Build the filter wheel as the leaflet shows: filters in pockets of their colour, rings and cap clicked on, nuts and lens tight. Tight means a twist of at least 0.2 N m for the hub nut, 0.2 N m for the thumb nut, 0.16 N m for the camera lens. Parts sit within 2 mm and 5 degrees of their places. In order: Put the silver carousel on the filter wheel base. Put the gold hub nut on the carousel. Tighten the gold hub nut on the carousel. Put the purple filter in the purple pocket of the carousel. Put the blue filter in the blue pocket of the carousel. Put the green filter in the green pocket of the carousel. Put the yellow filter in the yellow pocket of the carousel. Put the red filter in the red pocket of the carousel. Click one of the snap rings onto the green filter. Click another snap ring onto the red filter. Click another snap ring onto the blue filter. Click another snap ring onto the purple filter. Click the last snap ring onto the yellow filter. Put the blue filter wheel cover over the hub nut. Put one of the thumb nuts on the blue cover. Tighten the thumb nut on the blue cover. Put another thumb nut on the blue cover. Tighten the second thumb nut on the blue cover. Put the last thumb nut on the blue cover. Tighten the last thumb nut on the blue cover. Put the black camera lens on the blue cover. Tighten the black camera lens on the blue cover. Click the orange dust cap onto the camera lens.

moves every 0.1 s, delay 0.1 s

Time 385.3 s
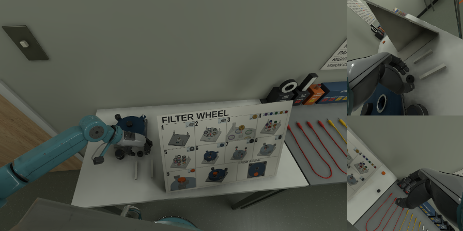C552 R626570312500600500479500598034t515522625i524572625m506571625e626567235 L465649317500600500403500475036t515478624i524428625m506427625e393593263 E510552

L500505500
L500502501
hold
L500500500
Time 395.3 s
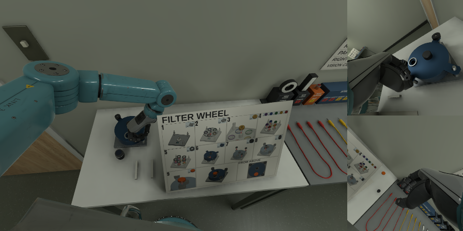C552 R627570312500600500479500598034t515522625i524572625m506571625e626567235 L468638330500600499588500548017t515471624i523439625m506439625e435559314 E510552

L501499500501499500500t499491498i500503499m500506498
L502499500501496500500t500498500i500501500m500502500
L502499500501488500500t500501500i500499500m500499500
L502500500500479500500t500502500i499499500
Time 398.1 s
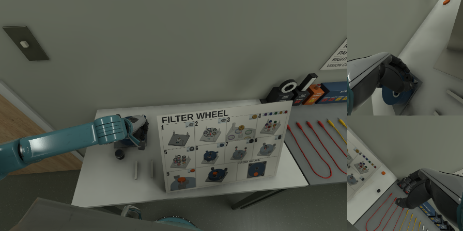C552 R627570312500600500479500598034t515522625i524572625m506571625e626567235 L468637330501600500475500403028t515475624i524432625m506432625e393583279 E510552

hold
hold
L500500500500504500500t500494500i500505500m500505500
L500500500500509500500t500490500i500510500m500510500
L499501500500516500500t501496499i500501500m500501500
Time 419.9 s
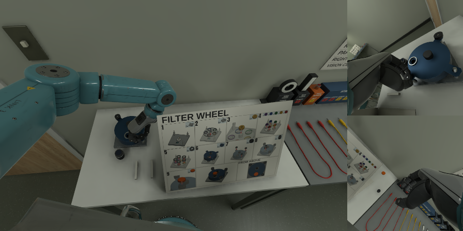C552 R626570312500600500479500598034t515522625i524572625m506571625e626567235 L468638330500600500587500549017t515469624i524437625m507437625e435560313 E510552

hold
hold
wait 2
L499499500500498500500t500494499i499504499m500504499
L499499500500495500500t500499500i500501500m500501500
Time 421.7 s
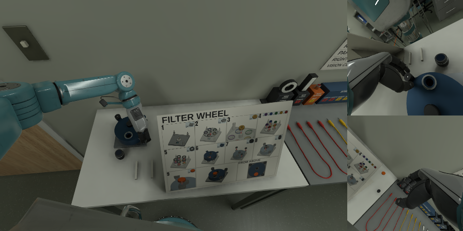C552 R626570312500600500479500598034t515522625i524572625m506571625e626567235 L468638330499600500435499576027t515474625i524432626m507432625e409565305 E510552

L499500499501448499500e461492475
L500500499501451499500
L501500499501456499500
L501500498500462499500
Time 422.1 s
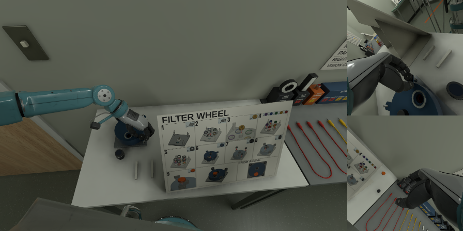C552 R627570312500600500479500598034t515522625i524572625m506571625e626567235 L467638330499600500400499507027t515474625i524432626m507432625e393562295 E510552

L501499498500466499500e488506485
L502500498500465499500e490520479
L501500499500462499500e495531475
L501500500501459500500e501538474
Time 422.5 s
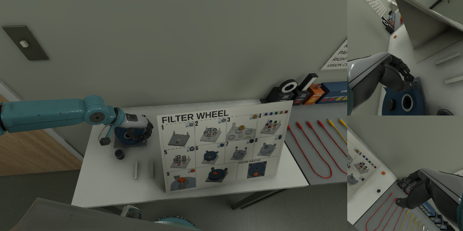C552 R626570312500600500479500598034t515522625i524572625m506571625e626567235 L468638330499600499411499455027t515474625i524432626m507432625e387564288 E510552

L500500500501454501500e509541477
L500500501501448500500
L500499501501458500500
L500499500501479500500
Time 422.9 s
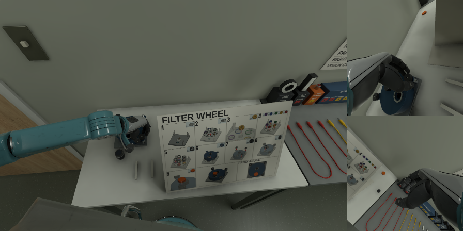C552 R627570312500600500479500598034t515522625i524572625m506571625e626567235 L468638330500600500458500409027t515474625i524432626m507432625e390580279 E510552

hold
hold
hold
hold
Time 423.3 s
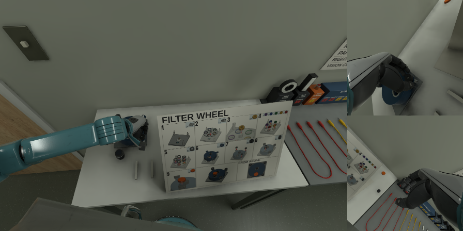C552 R627570312500600500479500598034t515522625i524572625m506571625e626567235 L468638330500600501475501403027t515474625i524432626m507432625e393584279 E510552

L500501500500504500500t500494500i500506500m500505500
L500501499500509500500m500510500
L500500500499517500500t500494500i499506500m500507500
L500500500499525500500t500498500i499504500m499500500
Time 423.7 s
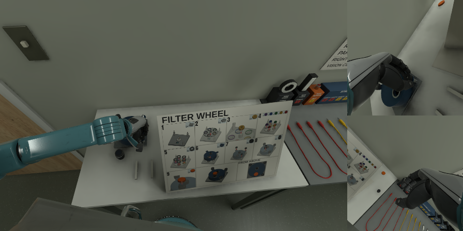C552 R627570312500600500479500598034t515522625i524572625m506571625e626567235 L468638330500600500466500406020t515471625i524436626m507437626e392583279 E510552

L500501499499536500500t501493498i499503499m499500499
L500501499500545500500t501489496i499505498m500502498e488468514
L500500500500544499500t501487496i499506498m500506498e493464522
L500499501500539499500i499506498e500466525
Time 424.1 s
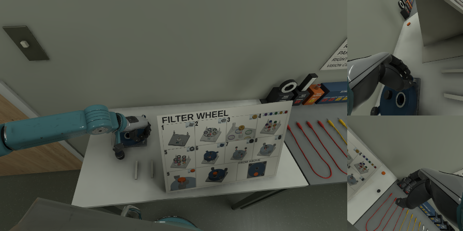C552 R627570312500600500480500598034t515522625i524572625m506571625e626567235 L468639329499600500421499438018t516469624i524437626m506436625e387573282 E510552

L499499501500535500500t500488497m500506498
L499499502500535500500
L500500502499537500500
L500499501499539500500
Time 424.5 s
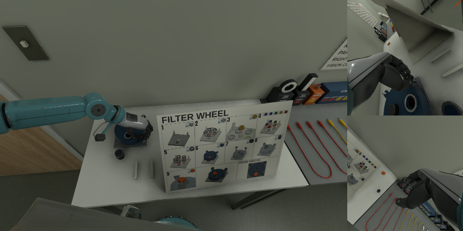C552 R626570312500600500480500598034t515522625i524572625m506571625e626567236 L468639330500600500401500486017t516469624i524437626m506437625e388563291 E510552

L500499501500544500500
L501499501500551500500e533505524
L501499501500555500500t498489497i499507498
L501499500500556500500
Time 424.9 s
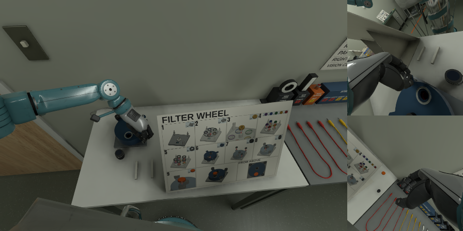C552 R626570312500600500480500598034t515522625i524572625m506571625e626567235 L468638330500600501414500552017t516469624i524437626m506437625e399566298 E510552

L501499500500556501500e548499524
L501499500500556501500
L501499500500556501500e546493519
L501499500500556502500
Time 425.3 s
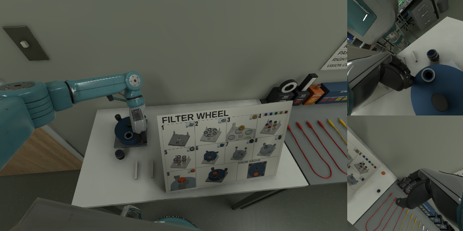C552 R627570312500600500480500598034t515522625i524572625m506571625e626567235 L468639330502600501479500598017t516469624i524437626m506437625e418566308 E510552

L501499500500556502500
L501499500500556501500e527492507
L501499499500557501500
L501499499501556501500
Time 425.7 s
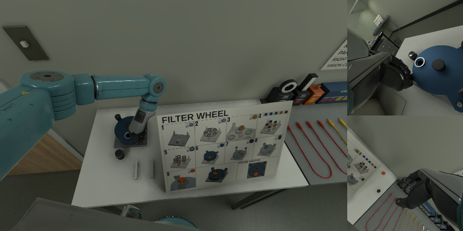C552 R627570312500600500480500598034t515522625i524572625m506571625e626567235 L468639330501600500557499582017t515469624i524437626m506436625e432563312 E510552

L501499499500540501500
L500499500500518501500t497489497
hold
L500499500
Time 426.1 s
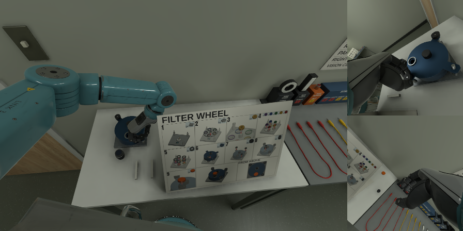C552 R627570312500600500479500598034t515522625i524572625m506571625e626567235 L468639330501600500588500548017t515469625i524437626m506437625e434561313 E510552

L500500500
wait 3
Lt501488497
Lt501489497
L501499499500499500500t500495499i500502499m500503499
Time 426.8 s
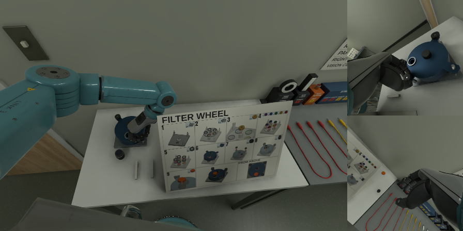C552 R626570312500600500479500598034t515522625i524572625m506571625e626567235 L468639330500600500588500548017t513469625i524438625m506437625e435561313 E510552

L501499499500498500500t499500500i500499500m500499500
L501499499500492500500t500501500
L501499500500483500500t500502500i500499500m500498500
L500499500500474500500t500502500i500498500m500498500
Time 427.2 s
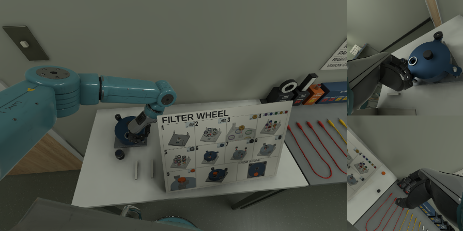C552 R627570312500600500479500598034t515522625i524572625m506571625e626567235 L468639330500600500583500555020t513471625i524436626m506435626e435561313 E510552

L500500500500466500500t500503500i500497500m500497500
L500500500500461500500t500504500i499497500m500497500
L499500500500459500500i499497500m500499500e487504497
L499500500500459500500t501501500i500499500
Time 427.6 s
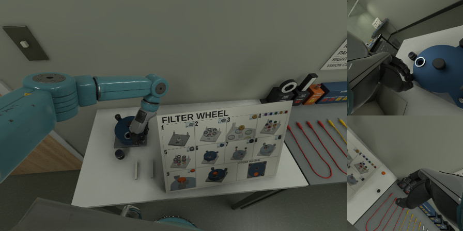C552 R626570312500600500479500598034t515522625i524572625m506571625e626567235 L468638330500600500545500589027t513474625i524433626m507432626e432564312 E510552

L499500500500459500500
L500500501500459500500
L500500500500459500500t501500500e472502492
L500500500500470500500
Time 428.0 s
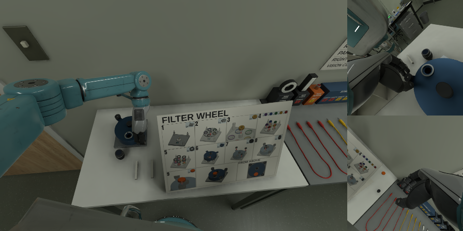C552 R627570312500600500479500598034t515522625i524572625m506571625e626567235 L468638330500600500486500599027t514475625i524432626m507432625e424566310 E510552

L499500500500486499500
hold
hold
hold
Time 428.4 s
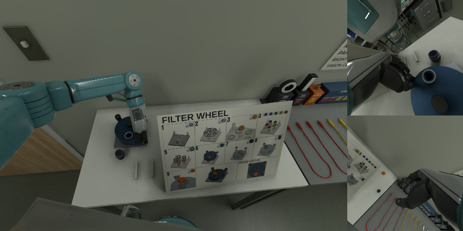C552 R626570312500600500479500598034t515522625i524572625m506571625e626567235 L468639330500600500466500594027t515475625i524432626m507432625e417566308 E510552

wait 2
Lt500495500i500504500m500504500
Lt500494500i500506500m500505500
L500500499t500494500i499506500m500506500
Lt500499500i499506500m500506500
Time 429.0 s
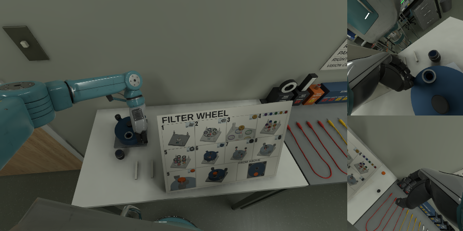C552 R627570312500600500479500598034t515522625i524572625m506571625e626567235 L468639330501600500466500594020t515471625i524436626m507436626e417566308 E510552

Lt500497499i499502499m500501499
Lt502483495i499508497m499506497
Lt503470489i498513495m499511494
Lt504463484i497517494m499515493
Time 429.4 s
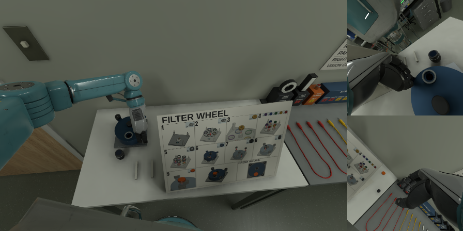C552 R627570312500600500479500598034t515522625i524572625m506571625e626567235 L468639330500600500466500594017t515470625i524438625m506438625e417566308 E510552

hold
Li497518493m500515493
hold
hold
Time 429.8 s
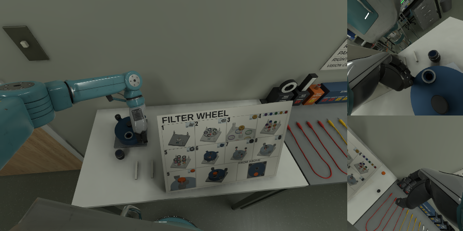C552 R627570312500600500479500598034t515522625i524572625m506571625e626567235 L468639330500600500466500594015t515469624i524438625m507438625e417566308 E510552

hold
Lt503475491i498512496m499511496
L500500499500498500500t501492498i499503499m499503499
L500500499500492500500t500501500i500499500m500499500
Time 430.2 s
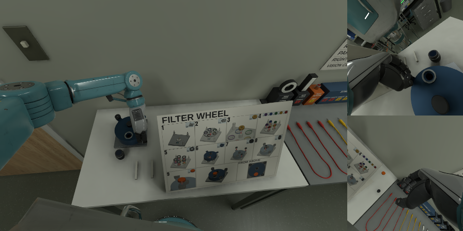C552 R627570312500600500479500598034t515522625i524572625m506571625e626567235 L468639330500600500466500594016t515469625i525439625m507438625e417566308 E510552

L500500500500487500500t500501500i499498500
L500500500500484500500t501501500i500497500m500498500
L500500500500484500500t501501500i500497500m500498500
L500500500500489500500t501504500i500495500m500495500
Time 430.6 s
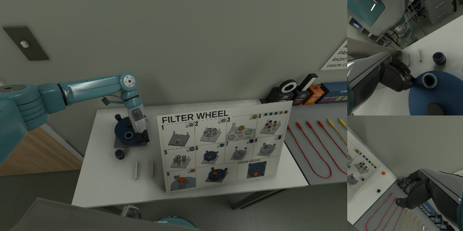C552 R627570312500600500479500598034t515522625i524572625m506571625e626567235 L468639330500600500448500586021t514472625i524436625m507436625e413567306 E510552

Lt501504499i500497500
Lt501503499m499497500
Lt501500500
Lt500499500i499500500
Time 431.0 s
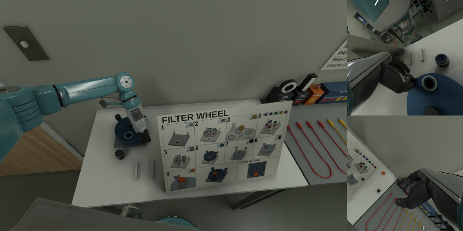C552 R626570312500600500479500598034t515522625i524572625m506571625e626567235 L468639330500600500443500582029t515476624i524432625m507432625e411567305 E510552

hold
Lt500497500i499503500m500503500
Lt500495500i500505500m500505500
Li500505500
Lt500495500i500505500m500505500
Lt500501500i500501500m500505500
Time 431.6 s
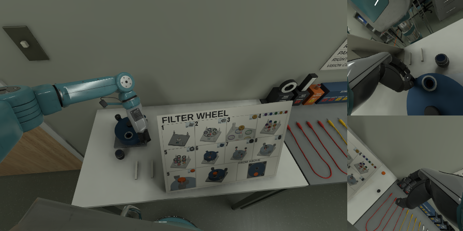C552 R627570312500600500479500598034t515522625i524572625m506571625e626567235 L468639330500600500443500582021t515472625i524436626m506436625e411567305 E510552

Lm500505500
Lt501492498i499505499m500503499
Lt502478494i499511497m500507496
Lt503472490i498513495m499510494
Lt503474491
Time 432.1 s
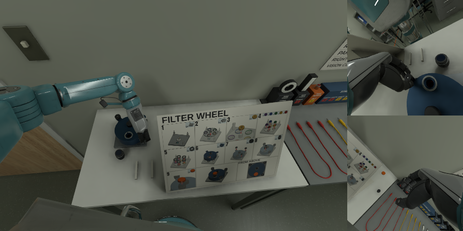C552 R627570312500600500479500598034t515522625i524572625m506571625e626567235 L468639330500600500443500582017t515471624i524438626m506439625e411567305 E510552

Li497513495m499511495
hold
Li498514496
Lt503475491
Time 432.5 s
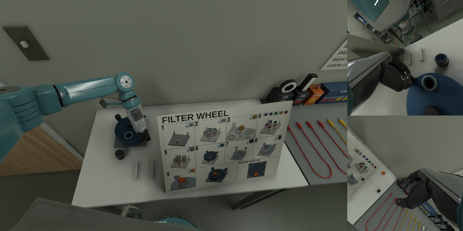C552 R627570312500600500479500598034t515522625i524572625m506571625e626567235 L468639330500600500443500582016t515470624i524438625m505439625e411567305 E510552

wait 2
L500500500500504500500
L500500500500507500500
L500500500500508500500
L500500500500508500500
